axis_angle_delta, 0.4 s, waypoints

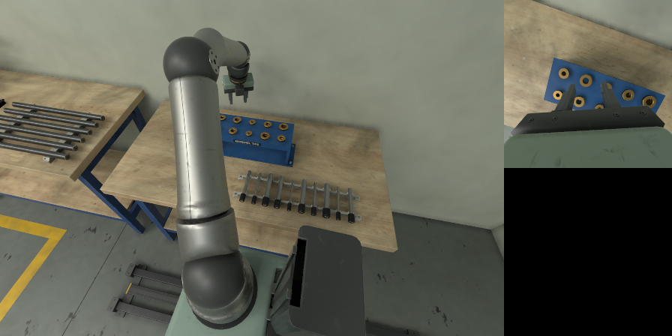R 190 -672 245, 12 -23 -97, -91 -42 -1, 48. Base. Camera -50 78 827, 14 -58 -80, -97 -24 0

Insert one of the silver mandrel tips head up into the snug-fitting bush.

position: 0.0 0.0 0.0
base: 2.2 0.0 -6.2
